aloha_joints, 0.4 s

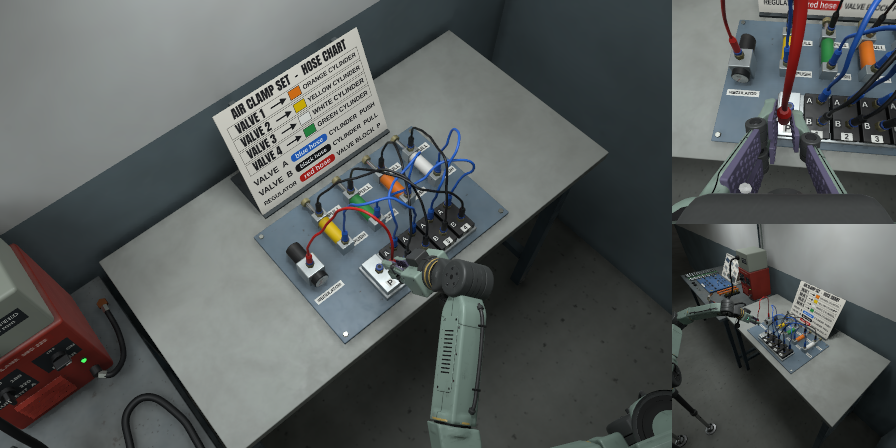R joints -92 97 68 117 -74 -80 -51, 711 291 1023, 61 28 -74, 41 -91 -1, 13. Torso joints 621. Base. Camera 185 543 2236, 48 -12 -87, -32 -95 -5
[-1.612, 1.696, 1.187, 2.043, -1.291, -1.388, -0.892, 0.11, 0.621, 0.000, 0.000, 0.000]

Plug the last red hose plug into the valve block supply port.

[-1.566, 1.598, 1.308, 1.996, -1.134, -1.246, -0.837, 0.00, 0.621, 0.000, 0.000, 0.000]
